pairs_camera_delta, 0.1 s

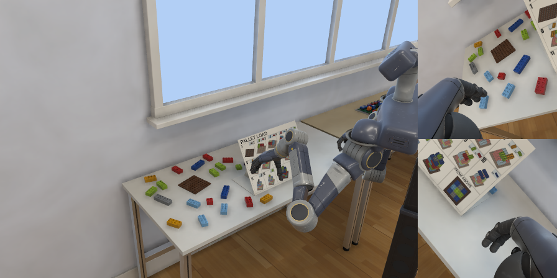R 748 62 2001, 1 89 45, -79 -27 55, 52, tips 14 14 124, 24 81 125, 6 80 125, -10 40 66, -21 39 59. L 250 146 1557, 1 89 45, 79 27 -55, 96, tips 15 12 123, 21 -106 124, 4 -106 125, -13 -107 122, -28 -104 102. Base. Camera 1917, -1 -89 -46

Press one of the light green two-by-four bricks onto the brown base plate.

R: position x=+1 y=+0 z=-1 grip=+1 thumb thumb_x=+0 thumb_y=+0 thumb_z=+0 index index_x=+0 index_y=+0 index_z=+0 middle middle_x=+0 middle_y=+0 middle_z=+0 ring ring_x=+0 ring_y=+0 ring_z=+0 little little_x=+0 little_y=+0 little_z=+0 | L: position x=+1 y=+0 z=-1 | base forward=+12 left=+1 turn_left=-0.6
